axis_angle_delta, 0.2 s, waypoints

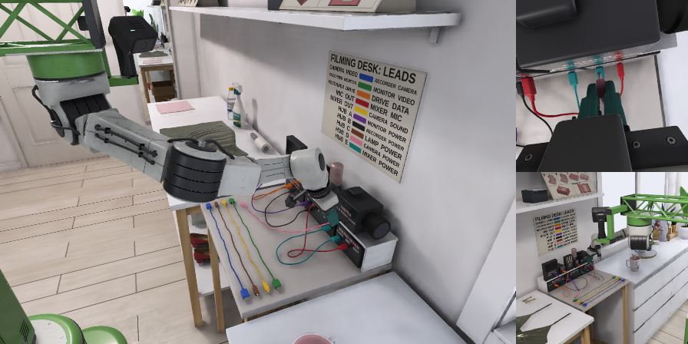R 932 -186 927, 42 0 -91, 0 -100 0, 11. Base. Camera 473 -799 1492, 30 82 -48, 94 -35 -1

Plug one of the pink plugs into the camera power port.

position: 0.3 0.0 0.0; rotation: -0.07 0.03 1.00 0.4; gripper: 0.0
base: 0.0 0.0 0.0
